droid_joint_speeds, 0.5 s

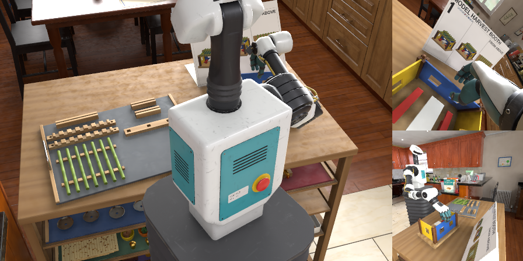R joints 28 42 70 36 -60 3, 552 -570 146, 11 0 -99, 95 -28 10, 34, tips 15 22 125, 21 71 125, 4 71 125, -13 72 121, -27 74 109. Torso joints 455. Base. Camera -574 408 1076, 65 -40 -64, -54 -84 -2

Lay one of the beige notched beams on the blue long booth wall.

[-0.01, 0.15, 0.29, 0.08, -0.24, 0.16, 0.64, 0.000, 0.000, 0.000, 0.000, 0.000, 0.000, 0.000, 0.000, 0.000, 0.000, 0.000, 0.000, 0.000, 0.000, 0.000, 0.000, 0.000, 0.000, 0.000]
